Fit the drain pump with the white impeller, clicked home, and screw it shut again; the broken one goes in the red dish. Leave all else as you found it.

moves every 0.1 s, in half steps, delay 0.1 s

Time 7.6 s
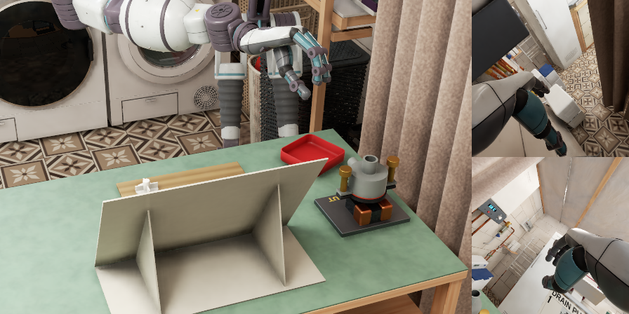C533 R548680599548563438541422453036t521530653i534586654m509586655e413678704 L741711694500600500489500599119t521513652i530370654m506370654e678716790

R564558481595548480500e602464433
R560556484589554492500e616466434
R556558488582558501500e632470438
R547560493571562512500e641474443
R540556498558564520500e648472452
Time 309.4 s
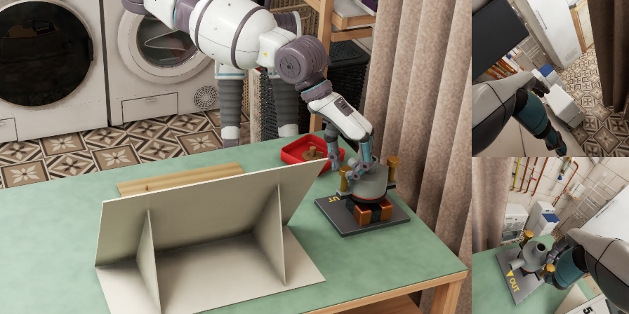C533 R568726597500600500577500437016t521540653i534576655m509577654e457658680 L741711694500600500489500599119t521513652i530370654m506370654e678716790

R502500502498566500500
R502500500498570500500
R502500500500578502500
R502500500500588502500
R504502500500596502500e574500490
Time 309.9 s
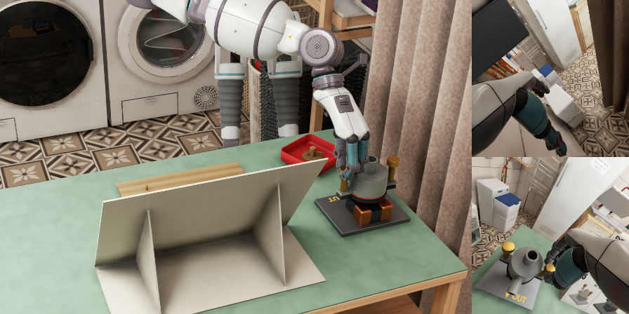C533 R568726597501600500525500403016t521540653i534576655m509577654e460655679 L740711694500600500489500599119t521513652i530370654m506370654e678716790

R504502500500600502500
R502502498500602502500e609504494
R502502498500600504500
R502502498502590504500
R502502500502572504500e598510507
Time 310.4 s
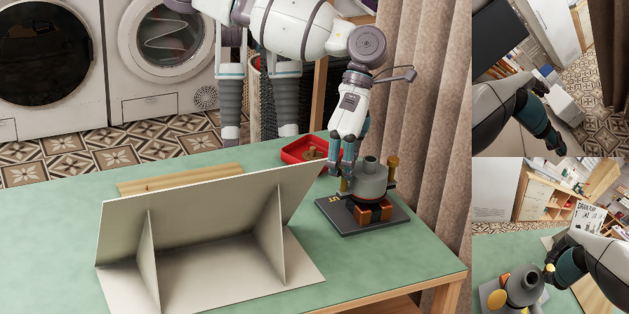C533 R568726597502600500442500418016t521540653i534576655m509576654e481656678 L741711694500600500489500599119t521513652i530370654m506370654e678716790

R500502500502542504500
hold
R498500500500504502500t505528490
hold
R500502500500500500500
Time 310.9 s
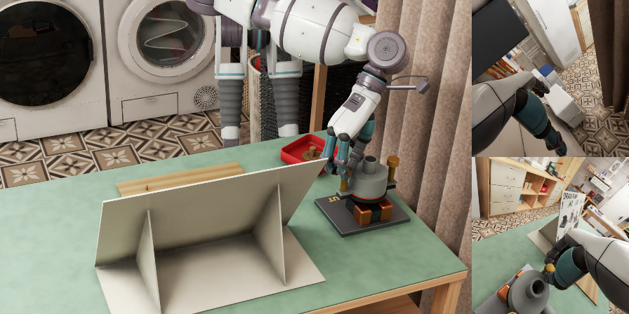C533 R568726597500600500423500436016t521540653i534576655m509576654e495657679 L741711694500600500489500599119t521513652i530370654m506370654e678716790

R500500500502494500500t503520494i498490497m500491497
R500498500500470500500t501506498i499497499m500497499
R498496500500442500500t500499500i500501500m500501500
R498494500500418498500e398482493
R498494500500404498500t499500500m500501500
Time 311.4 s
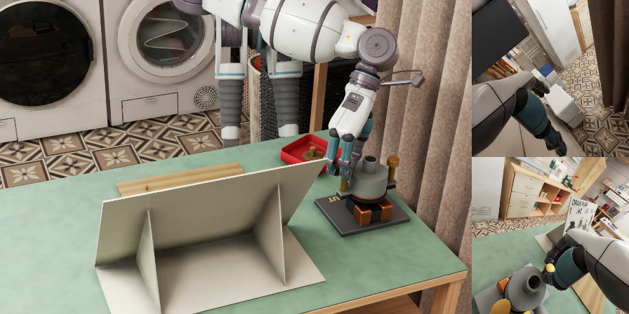C533 R568726597499600500443499418020t522538653i534578655m509578654e487657678 L741711694500600500489500599119t521513652i530370654m506370654e678716790

R498496502500398498500t499500500i500501500m500501500e389486504
R498498502502398498500t499498500i500503500m500503500
R498498500502404498500t499497499i500504499m500504499e415496509
R498502500500410496500e433490507
R498500500500418496500t500498500i500502500m500501500
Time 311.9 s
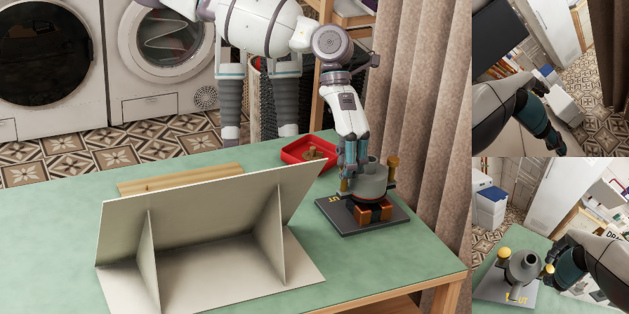C533 R568725597498600500526501403026t521535653i534581654m509581654e464654679 L740711694500600500489500599119t521513652i530370654m506370654e678716790

R498494498500428496500
R498500498502434496500i500501501m500501501e481514506
R500504498502434496500t501503500i500497500m500498500
R498504498502436496500t501505500i500494500m500495500
R498508500500446498500i500494500
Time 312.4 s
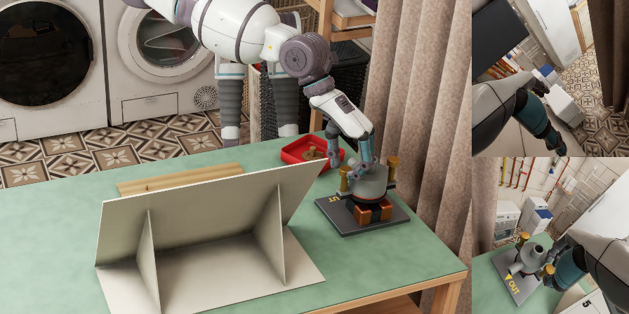C533 R568725597499600499574500433028t521534653i534582655m509582655e457655680 L741711694500600500489500599119t521513652i530370654m506370654e678716790

R500504500500470498500t500504500i500494500m500495500
Rt500499500i499498500m501500500
Rt500509497i499495498m500497498
Rt502520493i498490496m500492496
Rt503530489i498485494m499486494
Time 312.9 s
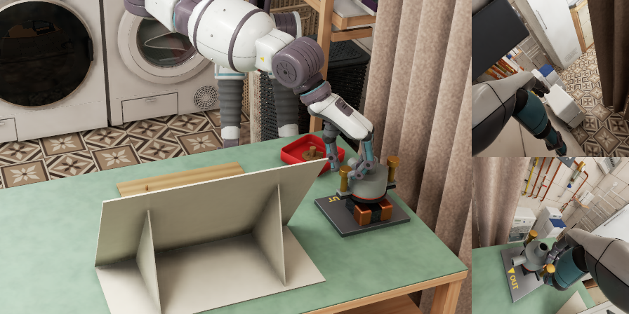C533 R568726597500600500588500453019t521538653i534577655m509578654e458659680 L741711694500600500489500599119t521513652i530370654m506370654e678716790

hold
R500498500500520500500
R500498500500546500500
R500498500500562500500i497487496
R500498500500564500500
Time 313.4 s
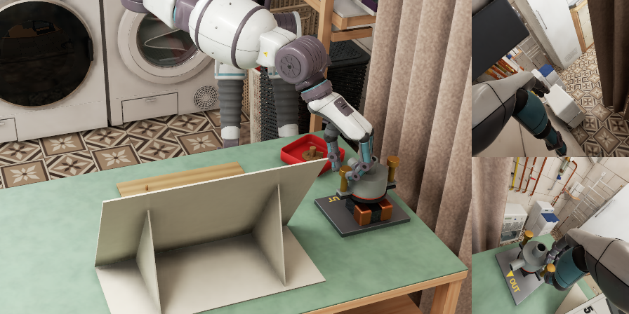C533 R568726597500600500577500436016t520540652i535575654m509577654e457657680 L741711694500600500489500599119t521513652i530370654m506370654e678716790

R502498498500566500500
R502498498500570500500
R500498498500578500500
R500498498500586502500t507527490e553494492
R502498500500594502500
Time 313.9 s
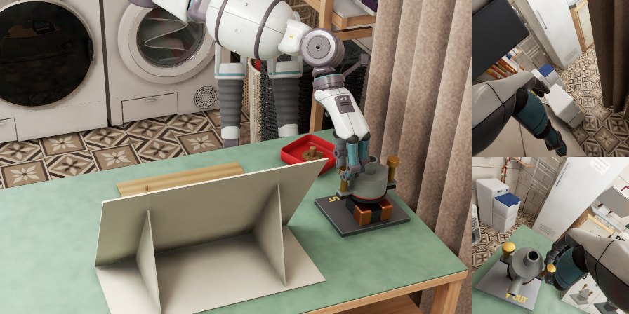C533 R568726597501600501524500403016t519540652i534575654m509577654e460654679 L741711694500600500489500599119t521513652i530370654m506370654e678716790

R502498500500600502500e593498492
R500498500500602502500
R500498500500596504500
R500500500502570504500t510528490m499486494e589506500
R498498502500466500500 L500498500
